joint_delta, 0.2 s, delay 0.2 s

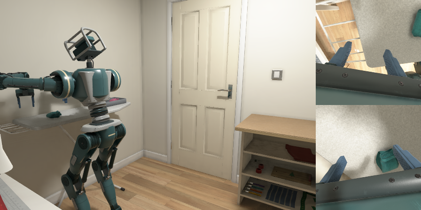R joints 94 22 -87 104 -86 94 18, 407 -34 998, 1 -1 -100, -90 43 -1, 105. L joints 102 63 -96 115 98 -92 28, 403 270 1003, -1 -1 -100, -40 -91 1, 72. Torso joints 392. Base. Camera -1246 1024 1286, 55 -81 -18, -83 -56 0

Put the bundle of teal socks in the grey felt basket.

R491306497331481491524500 L498607505463477474357518 T503 B500500500
